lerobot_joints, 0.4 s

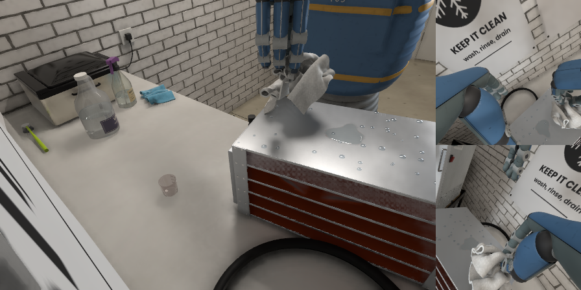R joints 151 -11 30 111 0 8 -7, 632 129 364, 15 11 -98, 79 58 18, 0, tips 32 66 196, 38 97 202, 8 79 198, -22 81 194. L joints 153 56 54 116 -83 -71 54, 598 324 544, 0 0 -100, -100 0 0, 154, tips 26 17 196, 37 -167 198, 7 -168 200, -22 -169 194. Torso joints 330. Camera 1143 450 595, -52 -60 -61, -70 71 -11
{"right_j1.pos": 151.3, "right_j2.pos": -11.3, "right_j3.pos": 30.1, "right_j4.pos": 110.5, "right_j5.pos": 0.0, "right_j6.pos": 8.5, "right_j7.pos": -7.0, "right_grip.pos": 0, "right_thumb_x.pos": 31.9, "right_thumb_y.pos": 66.0, "right_thumb_z.pos": 195.7, "right_index_x.pos": 38.2, "right_index_y.pos": 97.2, "right_index_z.pos": 201.5, "right_middle_x.pos": 7.7, "right_middle_y.pos": 79.3, "right_middle_z.pos": 198.1, "right_ring_x.pos": -21.6, "right_ring_y.pos": 81.0, "right_ring_z.pos": 193.8, "left_j1.pos": 152.7, "left_j2.pos": 56.0, "left_j3.pos": 53.6, "left_j4.pos": 116.0, "left_j5.pos": -83.5, "left_j6.pos": -70.9, "left_j7.pos": 54.3, "left_grip.pos": 100, "left_thumb_x.pos": 26.5, "left_thumb_y.pos": 17.3, "left_thumb_z.pos": 196.4, "left_index_x.pos": 37.1, "left_index_y.pos": -167.1, "left_index_z.pos": 198.5, "left_middle_x.pos": 7.0, "left_middle_y.pos": -167.7, "left_middle_z.pos": 199.5, "left_ring_x.pos": -22.0, "left_ring_y.pos": -168.6, "left_ring_z.pos": 193.7, "t1.pos": 329.6}

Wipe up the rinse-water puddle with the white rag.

{"right_j1.pos": 146.4, "right_j2.pos": -17.7, "right_j3.pos": 34.6, "right_j4.pos": 103.8, "right_j5.pos": -0.1, "right_j6.pos": 15.0, "right_j7.pos": -7.0, "right_grip.pos": 0, "right_thumb_x.pos": 30.3, "right_thumb_y.pos": 91.2, "right_thumb_z.pos": 184.7, "right_index_x.pos": 36.5, "right_index_y.pos": 71.0, "right_index_z.pos": 192.1, "right_middle_x.pos": 8.1, "right_middle_y.pos": 73.5, "right_middle_z.pos": 195.0, "right_ring_x.pos": -21.6, "right_ring_y.pos": 80.9, "right_ring_z.pos": 193.8, "left_j1.pos": 152.7, "left_j2.pos": 55.9, "left_j3.pos": 53.6, "left_j4.pos": 116.1, "left_j5.pos": -83.5, "left_j6.pos": -70.9, "left_j7.pos": 54.5, "left_grip.pos": 100, "left_thumb_x.pos": 26.4, "left_thumb_y.pos": 17.3, "left_thumb_z.pos": 196.4, "left_index_x.pos": 37.1, "left_index_y.pos": -167.1, "left_index_z.pos": 198.5, "left_middle_x.pos": 7.0, "left_middle_y.pos": -167.7, "left_middle_z.pos": 199.6, "left_ring_x.pos": -22.1, "left_ring_y.pos": -168.6, "left_ring_z.pos": 193.7, "t1.pos": 329.6}
